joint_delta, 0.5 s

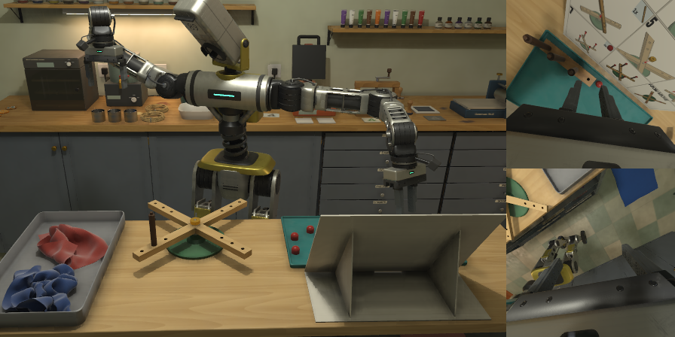R joints 15 112 26 115 -49 115 -143, 251 -353 409, 0 0 -100, 0 -100 0, 110. L joints 86 90 -86 83 -98 79 -143, 390 610 163, 18 16 -97, 69 -72 1, 33. Torso joints 470. Base. Camera 1553 485 761, -88 -23 -40, -26 97 1

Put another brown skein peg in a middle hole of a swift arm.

L479503497418512469449500 B500500500
